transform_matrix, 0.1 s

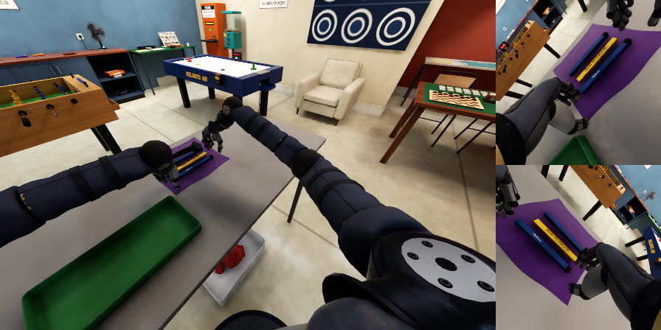R 715 -175 63, 0 -1 -100, 82 57 -1, 39, tips 15 20 124, 21 74 125, 4 74 125, -13 75 122, -28 77 109. L 608 11 40, -3 0 -100, -99 -12 3, 40, tips 15 -19 124, 21 -74 125, 5 -74 125, -13 -75 122, -27 -76 110. Base. Camera 125 -38 487, 67 -34 -66, -46 -89 0
right matrix: -0.571 0.821 -0.003 0.715 0.821 0.571 -0.013 -0.175 -0.009 -0.010 -1.000 0.063; gripper: 0.039; thumb: 0.015 0.020 0.124; index: 0.021 0.074 0.125; middle: 0.004 0.074 0.125; ring: -0.013 0.075 0.122; little: -0.028 0.077 0.109
left matrix: 0.117 -0.993 -0.027 0.608 -0.993 -0.117 -0.005 0.011 0.002 0.028 -1.000 0.040; gripper: 0.040; thumb: 0.015 -0.019 0.124; index: 0.021 -0.074 0.125; middle: 0.005 -0.074 0.125; ring: -0.013 -0.075 0.122; little: -0.027 -0.076 0.110
base: 0.000 0.000 0.000

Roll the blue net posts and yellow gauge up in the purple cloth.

right matrix: -0.595 0.804 -0.021 0.700 0.804 0.595 -0.018 -0.205 -0.002 -0.027 -1.000 0.046; middle: 0.004 0.073 0.125; little: -0.028 0.076 0.109
left matrix: 0.119 -0.992 -0.029 0.608 -0.993 -0.119 -0.005 0.011 0.002 0.029 -1.000 0.040; index: 0.021 -0.073 0.125; little: -0.027 -0.077 0.110
